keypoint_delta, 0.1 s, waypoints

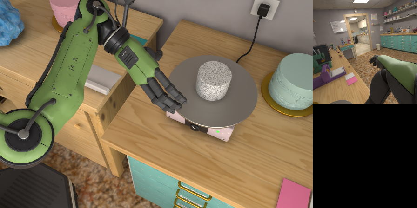R 39 503 403, 71 70 12, 27 -11 -96, 96, tips 15 -36 106, 21 130 107, 4 130 108, -12 130 105. Camera 827, 0 84 55, 100 0 0

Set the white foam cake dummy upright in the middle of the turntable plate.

done
